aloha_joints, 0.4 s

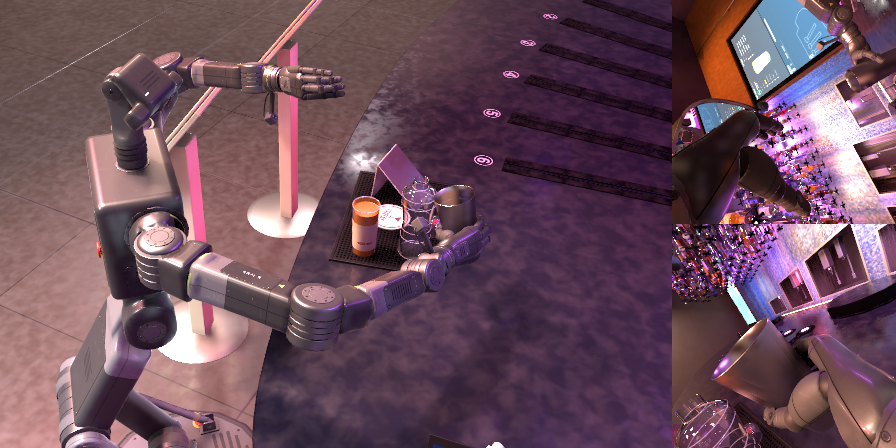R joints 91 48 -106 78 -117 -12 -83, 669 -180 1177, 33 90 -30, 93 -25 26, 65, tips 15 7 124, 20 88 125, 4 87 125, -13 87 121, -28 85 109. L joints 89 69 -70 125 23 -7 -7, 483 141 1390, 97 -23 11, 25 94 -24, 96, tips 15 12 123, 21 -106 124, 4 -106 125, -13 -107 122, -28 -104 102. Torso joints 393. Camera -56 -1394 2239, 27 75 -61, 95 -31 3
[1.545, 1.209, -1.228, 2.185, 0.409, -0.116, -0.125, 1.00, 0.015, 0.012, 0.123, 0.021, -0.106, 0.124, 0.004, -0.106, 0.125, -0.013, -0.107, 0.122, -0.028, -0.104, 0.102, 1.582, 0.846, -1.842, 1.353, -2.046, -0.204, -1.449, 0.68, 0.015, 0.007, 0.124, 0.020, 0.088, 0.125, 0.004, 0.087, 0.125, -0.013, 0.087, 0.121, -0.028, 0.085, 0.109, 0.393]

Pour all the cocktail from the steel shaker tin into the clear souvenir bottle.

[1.537, 1.183, -1.163, 2.236, 0.535, -0.380, 0.024, 1.00, 0.015, 0.012, 0.123, 0.021, -0.106, 0.124, 0.004, -0.106, 0.125, -0.013, -0.107, 0.122, -0.028, -0.104, 0.102, 1.654, 0.606, -1.970, 1.056, -2.120, -0.283, -1.316, 0.53, 0.017, 0.050, 0.114, 0.020, 0.063, 0.122, 0.004, 0.075, 0.123, -0.012, 0.081, 0.121, -0.029, 0.083, 0.110, 0.393]
